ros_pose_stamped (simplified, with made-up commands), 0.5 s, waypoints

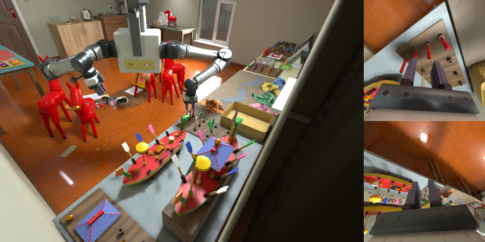R 472 -157 1079, -13 24 -96, -99 -14 10, 20. L 311 359 867, 3 1 -100, -13 99 1, 34. Base. Camera 1337 208 1552, -78 8 -62, 6 100 4
right_pose: {position: {x: 0.4724, y: -0.1570, z: 1.0794}, orientation: {x: -0.744, y: 0.654, z: 0.130, w: 0.049}}
right_gripper: {position: 0.0196}
left_pose: {position: {x: 0.3110, y: 0.3592, z: 0.8666}, orientation: {x: -0.065, y: 0.998, z: 0.006, w: 0.015}}
left_gripper: {position: 0.0343}
base: {forward: 0.0000, left: 0.0000, turn_left: 0.000}

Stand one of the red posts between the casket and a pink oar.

right_pose: {position: {x: 0.4735, y: -0.1573, z: 1.0788}, orientation: {x: -0.746, y: 0.651, z: 0.131, w: 0.049}}
right_gripper: {position: 0.0202}
left_pose: {position: {x: 0.3037, y: 0.3697, z: 0.8206}, orientation: {x: -0.045, y: 0.999, z: 0.001, w: 0.001}}
base: {forward: 0.0002, left: 0.0003, turn_left: 0.000}
